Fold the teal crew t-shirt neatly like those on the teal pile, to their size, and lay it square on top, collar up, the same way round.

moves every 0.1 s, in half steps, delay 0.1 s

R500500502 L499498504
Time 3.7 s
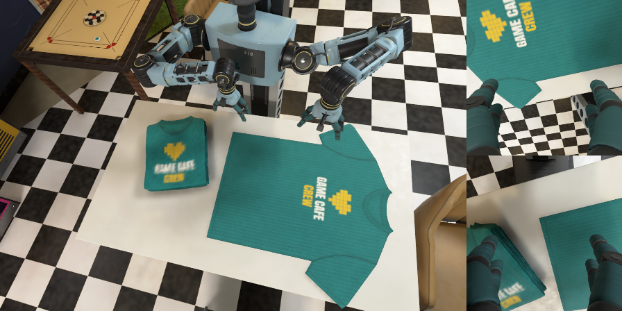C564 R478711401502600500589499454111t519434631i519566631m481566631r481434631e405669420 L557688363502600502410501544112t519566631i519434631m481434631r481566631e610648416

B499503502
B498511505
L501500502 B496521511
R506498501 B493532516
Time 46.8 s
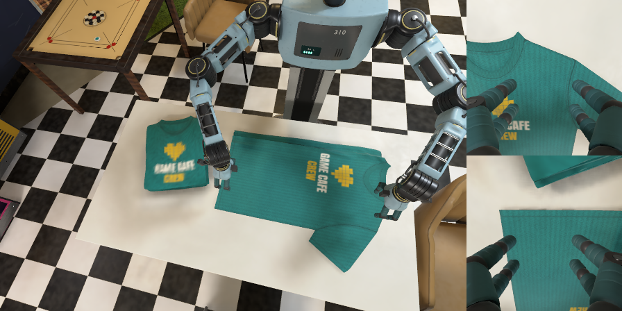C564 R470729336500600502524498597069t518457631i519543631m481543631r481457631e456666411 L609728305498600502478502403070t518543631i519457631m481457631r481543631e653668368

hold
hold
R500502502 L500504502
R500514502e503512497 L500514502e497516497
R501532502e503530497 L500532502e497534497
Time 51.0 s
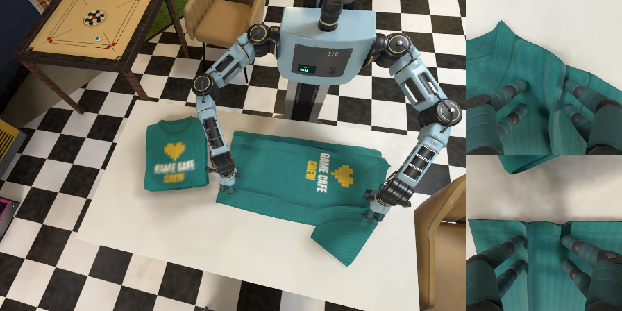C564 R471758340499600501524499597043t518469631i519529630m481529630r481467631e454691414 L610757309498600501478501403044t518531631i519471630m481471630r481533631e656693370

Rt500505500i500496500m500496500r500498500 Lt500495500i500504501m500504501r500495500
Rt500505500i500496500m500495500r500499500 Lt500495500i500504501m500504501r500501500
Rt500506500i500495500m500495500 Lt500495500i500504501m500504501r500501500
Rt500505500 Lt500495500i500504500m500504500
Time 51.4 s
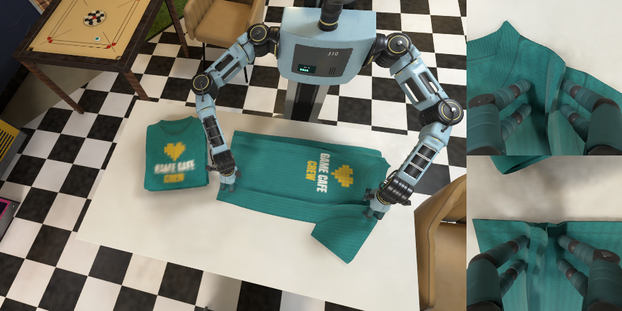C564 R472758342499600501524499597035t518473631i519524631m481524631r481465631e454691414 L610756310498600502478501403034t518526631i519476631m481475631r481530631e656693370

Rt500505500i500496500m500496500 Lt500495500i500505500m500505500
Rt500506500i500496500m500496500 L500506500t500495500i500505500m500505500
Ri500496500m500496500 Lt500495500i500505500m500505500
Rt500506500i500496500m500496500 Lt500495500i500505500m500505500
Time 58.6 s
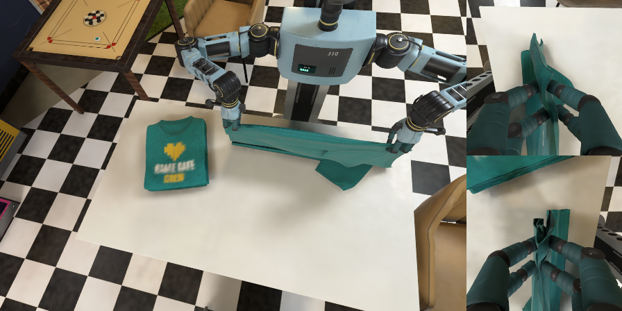C564 R480706385499600501524499597000t518493630i519509629m481502626r481483628e440673446 L621704353498600501478501403000t519508630i519492630m481505627r481520629e682675392

R504482517 L504484517
hold
hold
hold
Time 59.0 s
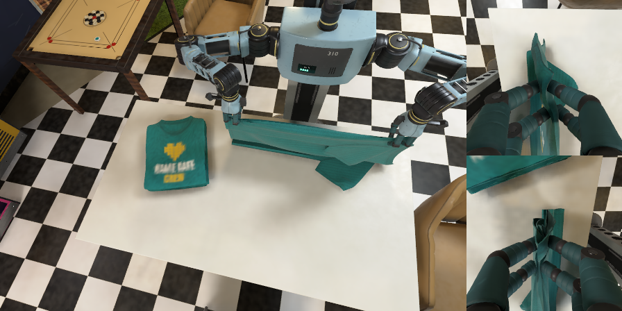C564 R481703387499600502524499597000t518493629i519509629m481502626r481483628e440673446 L622701356498600502478501403000t519508630i519492630m481505627r481520629e683674393

hold
hold
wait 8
R500500502 L500500502
R499508498 L499506498
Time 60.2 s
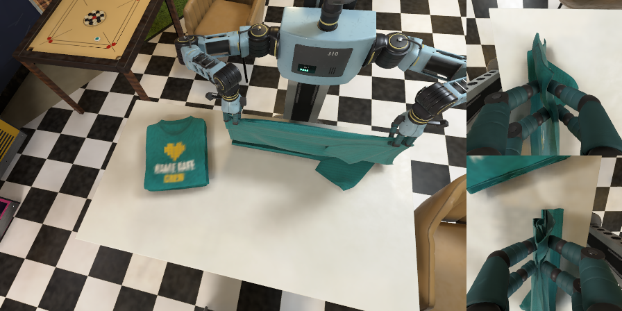C564 R481703388500600502524498597000t518493630i519509629m481502626r481483628e440673446 L622701356498600502478501403000t519508630i519492630m481505627r481520629e683674393

R497516493502500499500 L497516493502500499500
R495530485504500499500 L497530485504500499500
R493540478507500497500 L497542479507500497500
R492548472509500498500 L496548472507500497500
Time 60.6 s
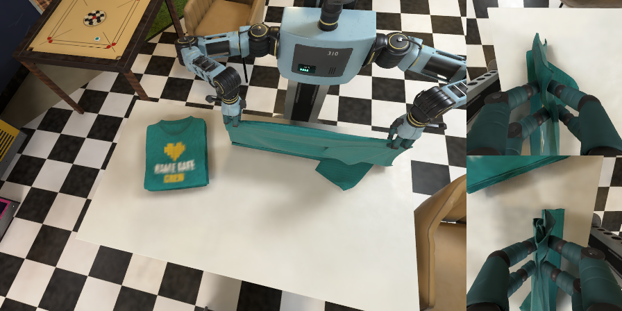C564 R480707386500600504524496597000t518493629i519509629m481502626r481483628e440674445 L621705354498600504478503403000t519508630i519492630m481505627r481520629e682676392

R493550470 L495552470509500498500
R493550470506500499500 L493550468507500497500
R491548467506500499500 L493548468507500497500
R492546465506500499500e505508468 L494546466506500499500
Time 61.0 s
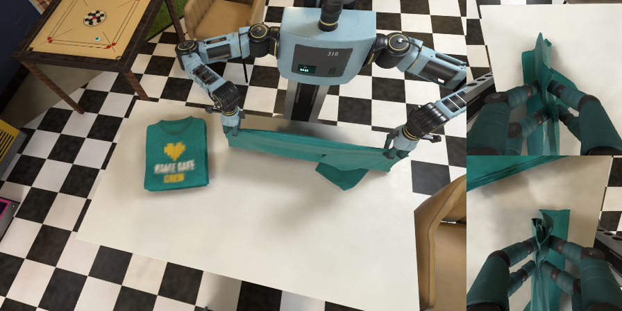C564 R479715381501600508524492597000t518493629i519509629m481502626r481483628e441676441 L620713349500600509477508403000t519507630i519492630m481505627r481520629e679678388

R491544461506500499500 L492546463506500499500e479512475
R491544461506500499500 L491546461506500499500e476512472
R489544458506500499500 L489546458505500497500e476512472
R491544459505500497500 L489544458505500497500
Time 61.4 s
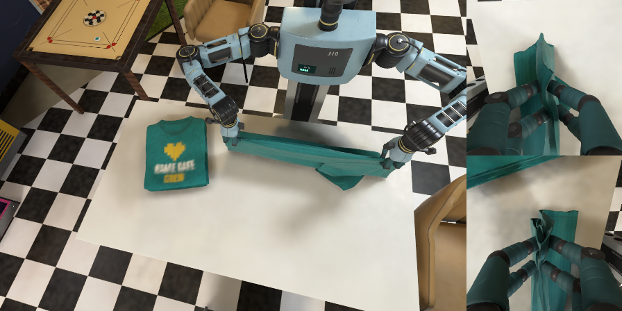C564 R478722374502599513523487596000t518493629i519509629m481502626r481484628e442678435 L619720343500599513477513403000t519507630i519492630m481505627r481520629e676680384

R491544459504500499500 L489544458504500499500
R493544461504500499500 L491542459504500499500
R493544461506500499500 L491542459504500499500
R493542461506500499500 L493542459505500497500
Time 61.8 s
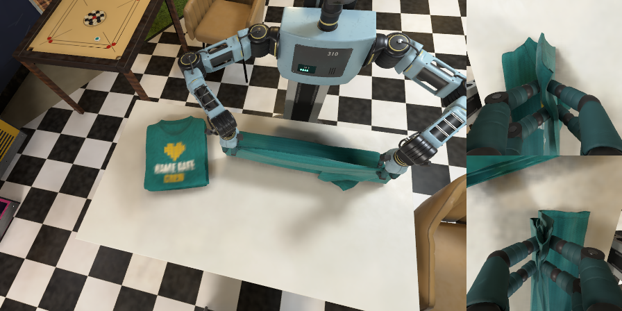C564 R476728368503599516523484596000t518493629i519509629m481502626r481484628e444680429 L617727336501599516477516404000t519507630i519492630m481505627r481520629e671683379

R491542461506500499500 L493542461507498497500
R491542461504500499500 L491544461
R489542460504500499500 L491544461504500499500
R489542460504500499500 L491544461504500499500
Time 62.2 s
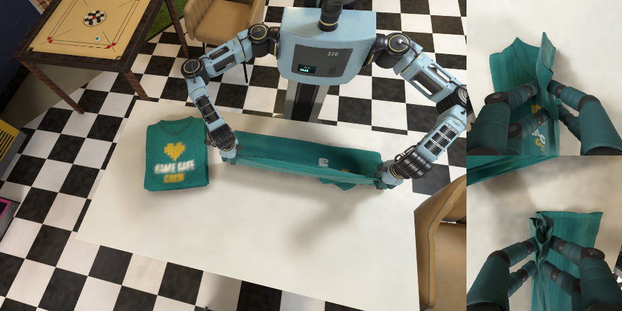C564 R475735362504598520523480595000t518493629i519509629m481502626r481484628e447683423 L616734330502598520478520404000t519507630i519492630m481505627r481520629e666685375

R489544460504500499500 L491544461504500499500
R491544461504500499500 L491546461504500499500
R489546460504500499500 L491546461504500499500
R491546459504500499500 L493546459504500499500
